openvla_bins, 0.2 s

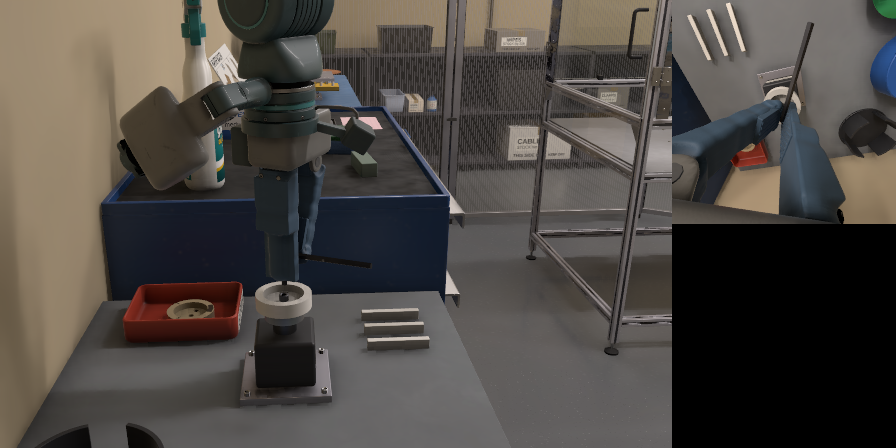R -50 40 660, 0 94 35, -43 31 -85, 4. Camera 392, 0 -94 -34

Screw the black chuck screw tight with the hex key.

129 128 129 127 52 100 0
